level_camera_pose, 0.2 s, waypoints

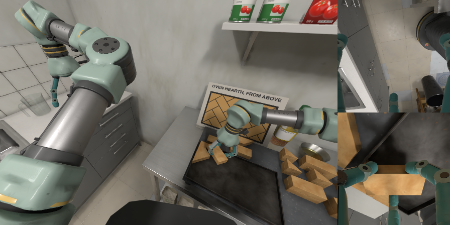R 247 517 340, -7 100 -1, -24 -3 -97, 56, tips 0 -36 146, 28 12 145, -37 21 147. L -364 253 429, 0 100 0, 99 0 -14, 142, tips 0 82 147, 71 -41 147, -71 -41 147. Base. Camera 632, 0 63 78, 100 0 0
R562629335493600499476497403056t500500500i500500500m500500500 L409563357500600500599500486142t500500500i500500500m500500500 B500500500

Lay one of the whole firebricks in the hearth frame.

R561630335494600498475497403042t500505499i491499498m514492497
